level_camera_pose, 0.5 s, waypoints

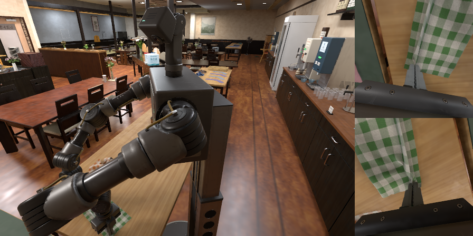R -494 815 620, 0 100 0, -59 0 -81, 2. L -300 816 480, 0 100 0, 59 0 81, 2. Base. Camera 841, 0 45 89, 100 0 0
R377704405500600500441500419002 L425704370500600500559500581002 B500500500

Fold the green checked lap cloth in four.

R376705405500600500441500419016 L425705369500600500560500580016
